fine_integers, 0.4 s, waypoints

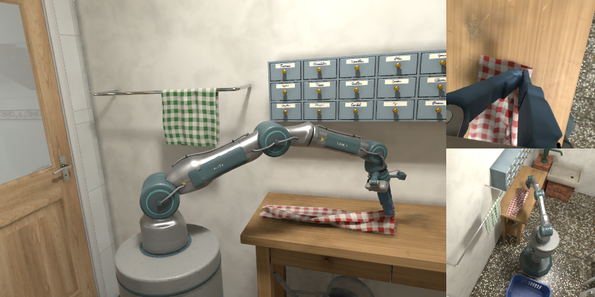R -174 -799 939, -11 -29 -95, -58 79 -17, 0. Camera -977 181 1509, 90 -37 -25, -40 -92 -7
-17385,-79934,93858,8813,-27933,3612,49

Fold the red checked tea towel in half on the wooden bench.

-14899,-84044,91205,8547,-27302,5578,0
